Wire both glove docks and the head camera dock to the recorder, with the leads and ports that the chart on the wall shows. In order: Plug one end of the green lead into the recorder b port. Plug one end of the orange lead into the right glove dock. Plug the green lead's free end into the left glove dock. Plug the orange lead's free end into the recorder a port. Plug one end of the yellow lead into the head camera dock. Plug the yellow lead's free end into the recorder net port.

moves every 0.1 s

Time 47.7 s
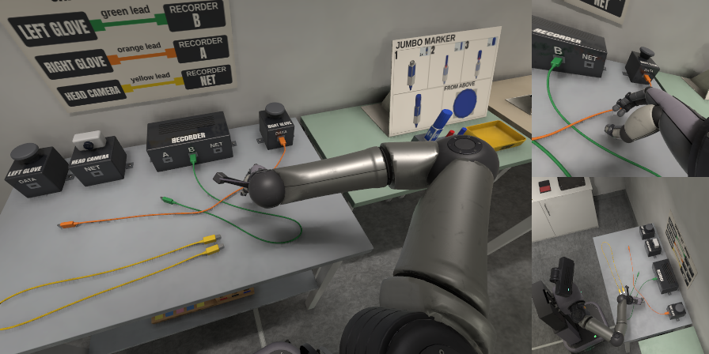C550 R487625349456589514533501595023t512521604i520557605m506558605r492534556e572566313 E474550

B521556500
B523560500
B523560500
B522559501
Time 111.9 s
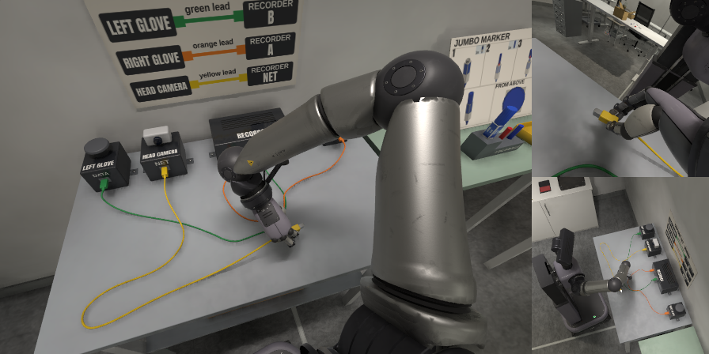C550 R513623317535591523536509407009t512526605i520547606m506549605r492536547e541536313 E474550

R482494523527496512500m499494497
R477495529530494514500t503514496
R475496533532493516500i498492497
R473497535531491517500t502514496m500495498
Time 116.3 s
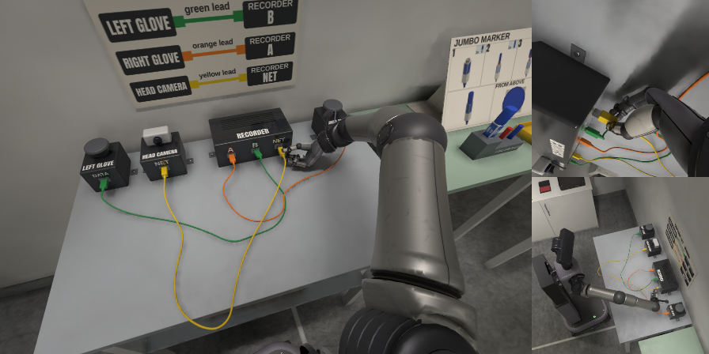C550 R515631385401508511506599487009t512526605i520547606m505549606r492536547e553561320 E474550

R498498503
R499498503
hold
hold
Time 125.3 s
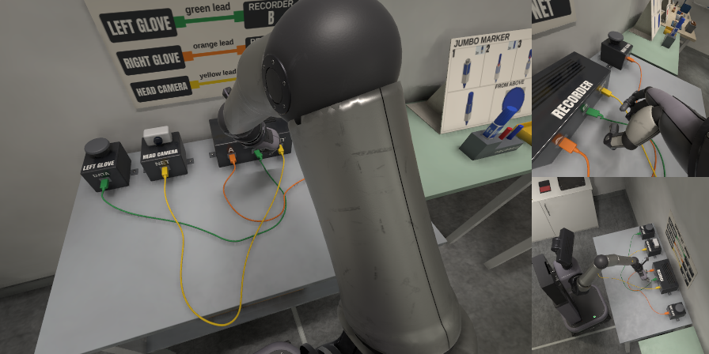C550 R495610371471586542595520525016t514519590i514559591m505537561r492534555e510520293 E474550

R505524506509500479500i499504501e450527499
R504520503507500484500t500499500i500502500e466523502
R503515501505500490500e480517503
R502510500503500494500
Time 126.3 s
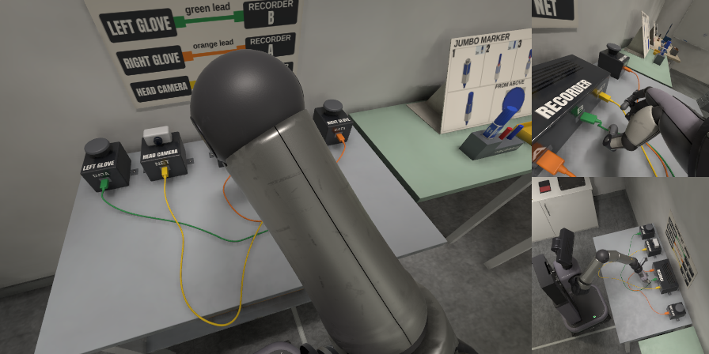C550 R497618373487586549597500526019t514517590i514562592m505537563r492534555e496529294 E474550

R498511508
R497517514
R497521518
R497524519
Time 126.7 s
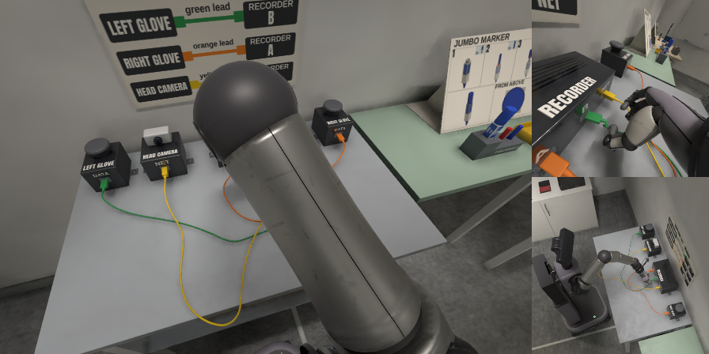C550 R497622376487587548597501526019t514517590i514562592m505537563r492534555e495533297 E474550

R496525519
R496523517
R496519515
R498515511
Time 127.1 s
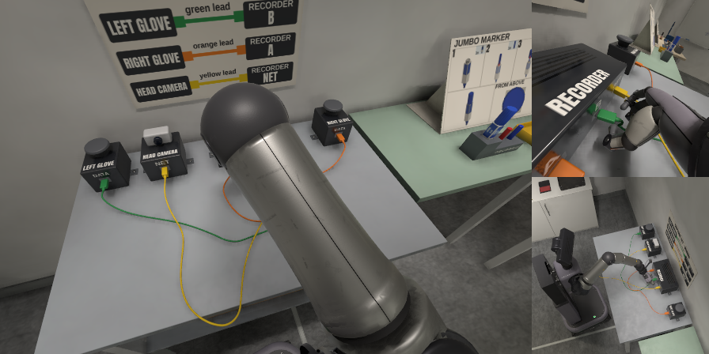C550 R496630382487587548597501526019t514517590i514562592m505537563r492534555e494541302 E474550

R498510507
R499506504500499500500
hold
hold
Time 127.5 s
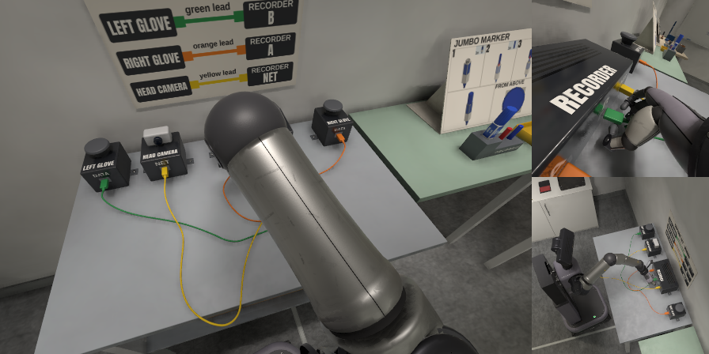C550 R495632384486587548597501526019t514517590i514562592m505537562r492534555e494544304 E474550

hold
hold
Rt501505500i501495500
hold
Ri501495500
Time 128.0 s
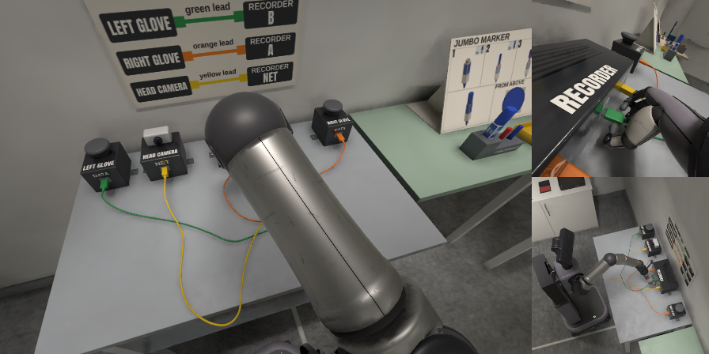C550 R495632384486587548596501527015t514520590i514559592m505537562r492534555e494544305 E474550

Ri500495500
Rt500501500i500495500
Rt500501500i500495500
Rt500503500i500495500
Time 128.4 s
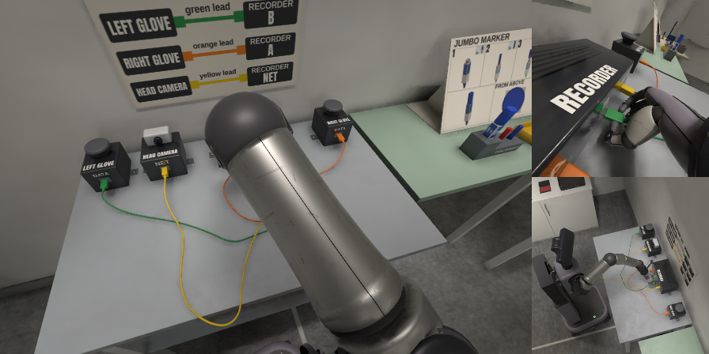C550 R495633384486587548596501527010t514522591i515553592m505537562r492534555e494544304 E474550

Rt500504500i500495500
Rt500499500i501495500
Rt500503499i501497498
Rt501511495i502490493m500500498r500500498
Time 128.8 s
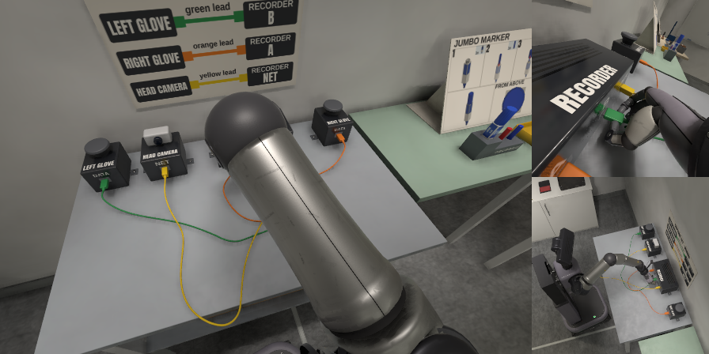C550 R495632384486587548596501526008t514523591i515550592m505537563r492534555e494544304 E474550

Rt502520490i503484488m500500497
Rt503521488i504482487r500500497
Rt503522488i505481487m500500497
Rm500500497r500500498
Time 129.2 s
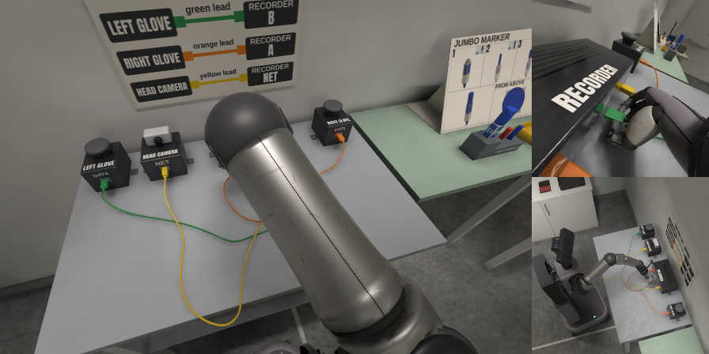C550 R495633384486587548596501527006t514525590i515550592m505537559r492534553e494544304 E474550

Rr500500498
R500499499i505480486m500500497r500500498
R498500499
R497500498m500500498r500500498
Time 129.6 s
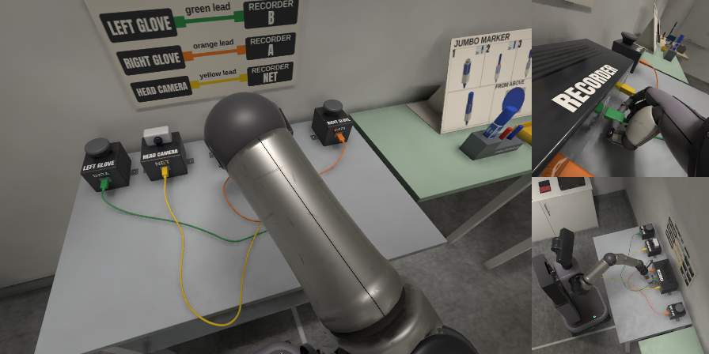C550 R495633384486587548596500527005t514525591i515550592m505537556r492534550e494544304 E474550

Rm500500498r500500498
hold
R498500499
Ri505480485m500501498r500501499
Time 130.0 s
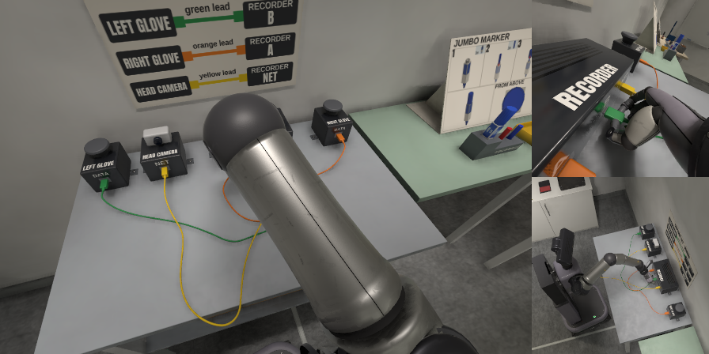C550 R494633384486587548596501526005t515526591i515550592m505537554r492534549e494544304 E474550

hold
hold
R498499500
R496499501500500500500r500501499
R495499503
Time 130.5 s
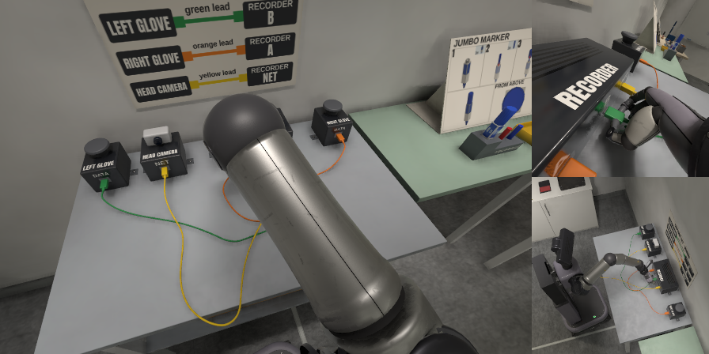C550 R494633384486587548597501526005t515526591i515550592m505538552r492535548e494544304 E474550

R495498505
R495498507
R495497508
R495497509
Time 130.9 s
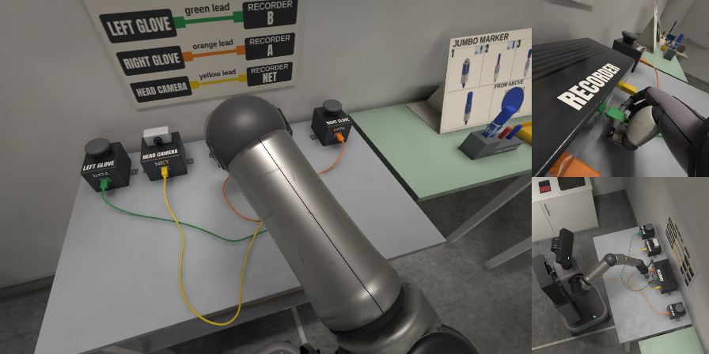C549 R493633385487587548597501526005t513527590i515550592m505538552r492536547e494545306 E474550

hold
R495497508
hold
R495498506
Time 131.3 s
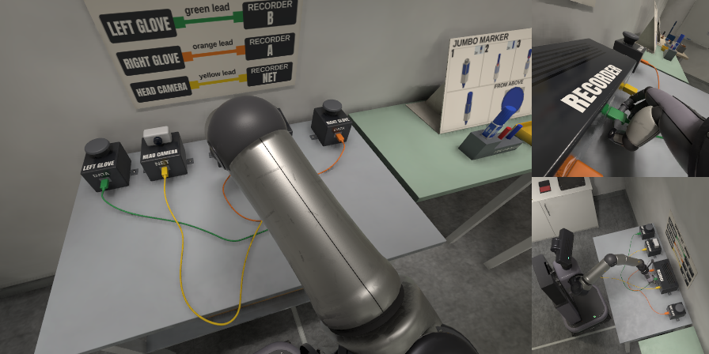C549 R493633386487587548597501526004t512527590i515550592m505538552r492536547e494546306 E474550

hold
hold
R495498506500501500500
R495498506499502500500
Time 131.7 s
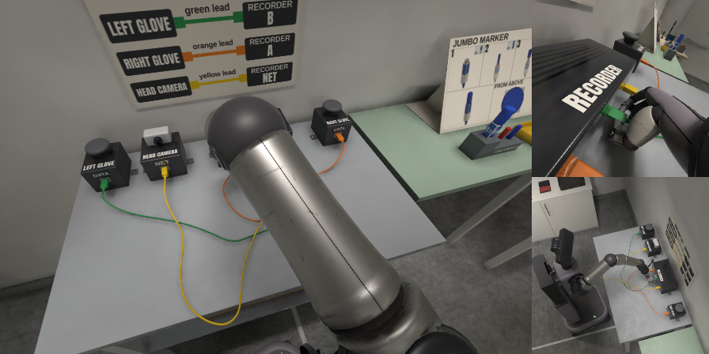C549 R493633386487587548597501525004t512527590i515550592m505538552r492536547e494546306 E474550

R494497506499503500500t506519490
R494497506499504500500
R494497507499504500500
R494498507499504500500t505519489
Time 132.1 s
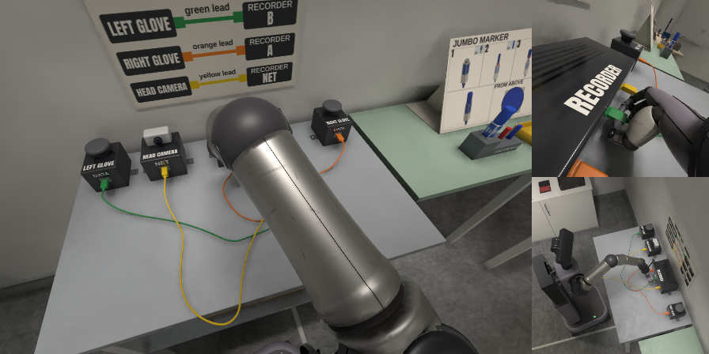C549 R493633386489588547598501521004t512527590i515550592m505538552r492536547e495547307 E474550

hold
hold
R495498506
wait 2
R496498502t505517491i504481487
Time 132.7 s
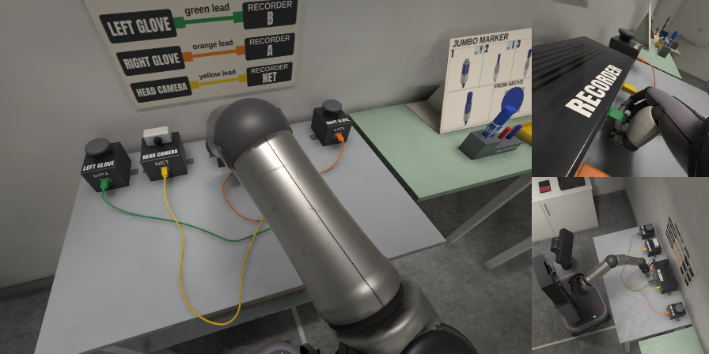C549 R493633386490588546598501519004t512527589i515550592m505538552r492536547e495547308 E474550

R497498499i504482488e502496499
R498498497t505516492
R499498495i504483489
Rt504515492
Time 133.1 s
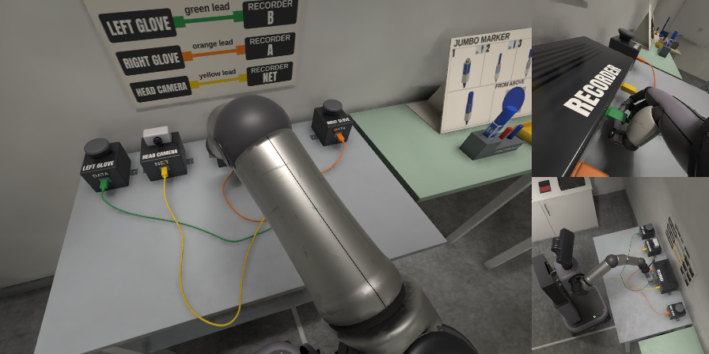C550 R493633385490588546598502519005t513527590i515550592m505538552r492536547e495546307 E474550

R498498496
hold
Rt502515492
hold
